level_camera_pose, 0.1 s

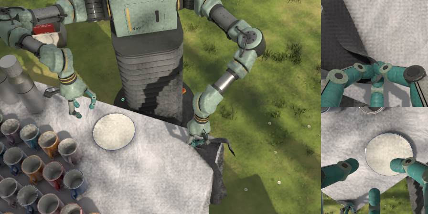R -347 1020 686, 9 98 -15, 20 13 97, 50, tips 0 -33 147, 28 16 147, -29 17 147. L 85 1235 637, -14 97 -22, -71 -25 -66, 0, tips 0 6 144, 0 -7 143, -8 1 144. Camera 1278, -4 83 56, 100 5 0
R413755422509598485520513597050t500500500i500500500m500500500 L521809409486597478429475434000t500500500i500500500m500500500

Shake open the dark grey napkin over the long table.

L521809409486597478429475434029t500479485i477520475m531512475
